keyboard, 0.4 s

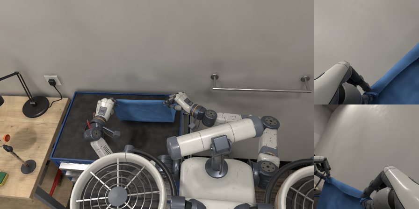R -48 1009 764, -79 52 32, -30 -79 54, 0, tips 7 38 124, 18 49 125, 6 45 62, -10 43 56, -22 42 51. L -295 1018 789, 19 64 75, -22 77 -60, 0, tips 11 -39 124, 18 -50 125, 6 -45 63, -10 -43 56, -22 -42 51. Camera 1239, -7 80 60, 100 9 0

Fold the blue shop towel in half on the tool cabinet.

R> a8 f66 s61 k9 q4 l3 L> a7 f65 s60 k5 q3 l1
